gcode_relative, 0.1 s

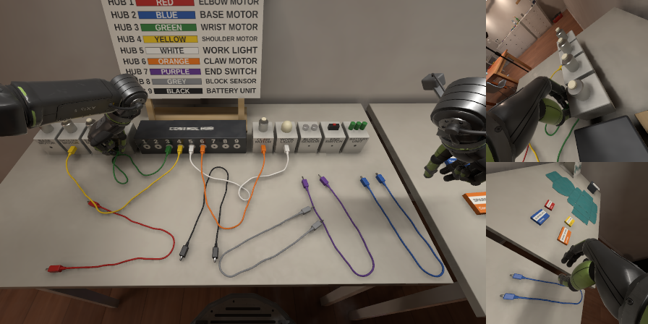R 383 -428 145, 3 0 -100, -1 -100 0, 23, tips 15 28 125, 24 66 126, 6 65 126, -10 41 66, -21 39 60. L 542 369 45, 1 1 -100, 16 -99 -1, 5, tips 11 -37 124, 24 -57 125, 4 -57 125, -10 -43 56, -22 -42 51. Base. Head 0 52. Camera 95 0 551, 62 0 -79, 0 -100 0

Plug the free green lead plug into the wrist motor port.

T1 G91 G1 X0.0 Y0.0 Z0.0 A0.0 B0.0 C0.0 S22.4
T2 G91 G1 X0.0 Y0.0 Z0.0 A0.0 B0.0 C0.0 S0.0
